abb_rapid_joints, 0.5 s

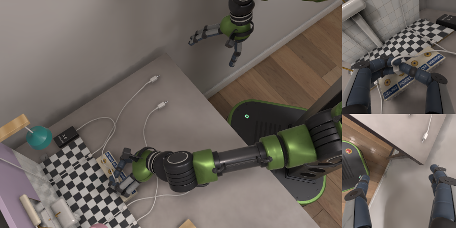R joints -23 -15 118 19 -110 30, 374 -61 867, 43 18 -88, 90 -14 41, 126, tips 0 -75 146, 12 74 147, -12 74 147. L joints 22 -5 86 43 -47 32, 585 381 825, 76 43 -49, 25 -89 -39, 0, tips 0 8 128, 12 -4 128, -12 -13 131. Torso joints 683. Camera 379 499 1684, 9 -37 -92, -98 -20 -2
T_ROB_R: MoveAbsJ [-23.1,-14.8,117.9,18.9,-110.3,30.0], vmax, fine, tool0;
T_ROB_R: g_MoveTo 126.1;
T_ROB_R: Set_thumb [0.0,-74.8,145.6];
T_ROB_R: Set_index [11.5,73.6,146.7];
T_ROB_R: Set_middle [-11.5,73.6,146.7];
T_ROB_L: MoveAbsJ [21.6,-4.6,86.5,42.6,-47.0,31.6], vmax, fine, tool0;
T_ROB_L: g_MoveTo 0.0;
T_ROB_L: Set_thumb [0.0,8.4,128.3];
T_ROB_L: Set_index [11.5,-4.3,128.3];
T_ROB_L: Set_middle [-11.5,-12.8,130.7];
Set_torso [683.4];

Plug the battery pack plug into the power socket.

T_ROB_R: MoveAbsJ [-23.1,-14.7,117.8,18.9,-110.3,30.0], vmax, fine, tool0;
T_ROB_L: MoveAbsJ [21.6,-4.1,84.5,43.6,-46.0,30.3], vmax, fine, tool0;
T_ROB_L: Set_thumb [0.0,3.2,125.2];
T_ROB_L: Set_index [11.5,-4.2,128.2];
T_ROB_L: Set_middle [-11.5,-5.5,127.5];
